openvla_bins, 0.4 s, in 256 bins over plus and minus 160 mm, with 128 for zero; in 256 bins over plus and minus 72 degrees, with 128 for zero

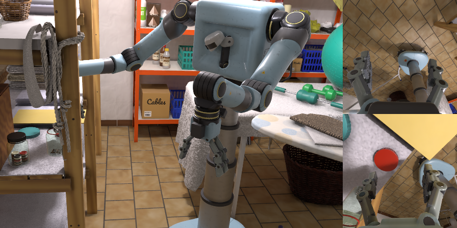R -454 25 1623, -4 93 38, 68 -25 69, 88. L 83 143 990, -6 92 38, -80 -27 54, 104. Camera 731, 6 -92 -38

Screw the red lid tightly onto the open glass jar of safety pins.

106 145 122 128 124 126 216 128 128 128 128 128 128 255
